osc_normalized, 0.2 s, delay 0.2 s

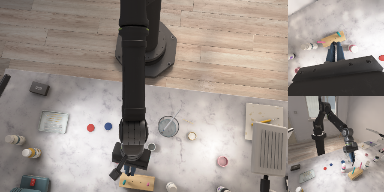R 551 632 148, 39 35 -85, 63 -78 -3, 8. Camera 471 629 1007, -13 -19 -97, -79 61 -2

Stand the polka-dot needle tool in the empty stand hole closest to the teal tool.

[0.021, 0.039, -0.021, 0.000, 0.000, 0.000, 1.00]
